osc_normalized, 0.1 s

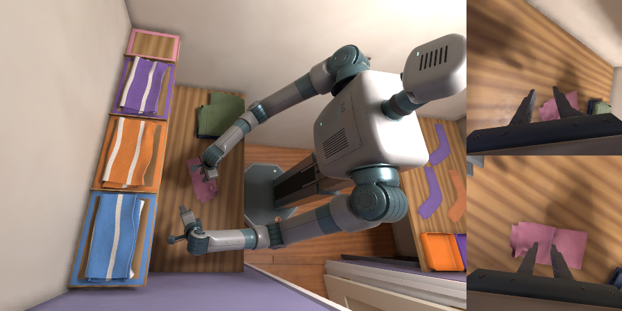R 542 40 71, 10 10 -99, 35 -93 -6, 33. L 625 233 126, 25 -47 -85, 32 -79 53, 46. Base. Camera 584 338 1202, -16 -35 -92, -98 -1 17

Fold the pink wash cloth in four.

[0.019, -0.068, -0.011, -0.001, 0.002, -0.008, 0.49, 0.000, 0.000, 0.000, 0.000, 0.000, 0.000, 0.28, 0.000, 0.000, 0.000]
